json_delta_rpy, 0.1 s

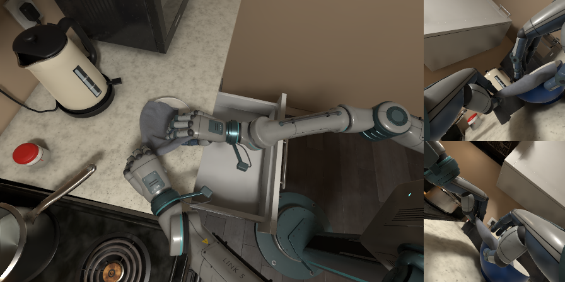R 668 353 994, 55 57 -61, 43 43 79, 40, tips 15 20 122, 21 75 123, 4 75 123, -13 76 120, -28 78 107. L 685 443 1002, 75 -7 -65, -65 5 -76, 0, tips 17 -45 122, 22 -59 122, 4 -50 124, -13 -48 120, -28 -51 106. Camera 461 439 1480, 27 -29 -92, -66 -75 5

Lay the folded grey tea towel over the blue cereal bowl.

{"left": {"position": {"x": -9.1, "y": -0.3, "z": 0.3}, "rotation": {"roll": -0.2, "pitch": 0.4, "yaw": 0.5}}}
